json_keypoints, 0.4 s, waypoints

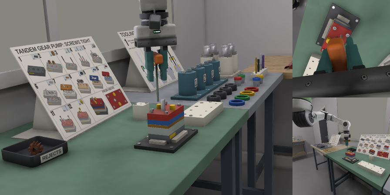R 671 -190 1023, 0 0 -100, 96 27 0, 21. Base. Camera 612 724 1169, 10 -97 -21, -99 -8 -6
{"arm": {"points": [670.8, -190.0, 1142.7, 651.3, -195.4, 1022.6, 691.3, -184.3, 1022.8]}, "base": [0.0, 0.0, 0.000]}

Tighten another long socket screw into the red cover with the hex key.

{"arm": {"points": [678.8, -198.6, 1142.5, 675.6, -207.4, 1022.5, 682.2, -188.5, 1022.5]}, "base": [-0.2, 0.0, 0.000]}
